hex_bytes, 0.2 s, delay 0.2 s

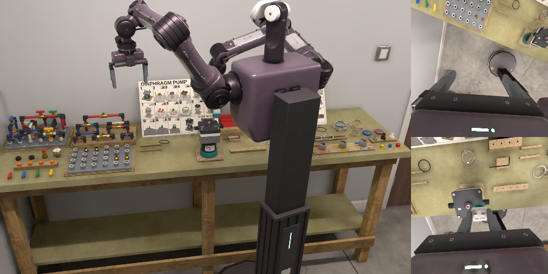R 56 814 1735, 1 100 0, 99 -1 15, 33. L -284 567 1448, 0 100 0, 91 0 41, 110. Base. Camera 1064, 0 49 87, 100 0 0

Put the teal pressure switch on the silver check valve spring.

8067C18918097FD7F1FFF802800800800800800000800800800
